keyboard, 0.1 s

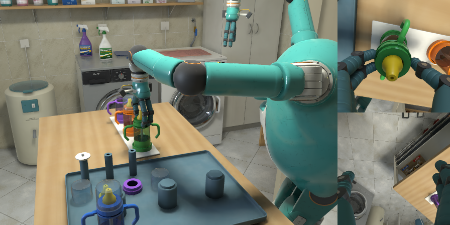R 280 243 1470, 0 100 0, -35 0 -94, 126, tips 0 -75 146, 12 74 147, -12 74 147. L -100 459 1075, 0 100 -1, -50 0 86, 51, tips 0 34 145, 12 -35 146, -12 -34 146. Base. Camera 580, 0 37 93, 100 0 0

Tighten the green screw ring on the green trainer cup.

L> e10 x15
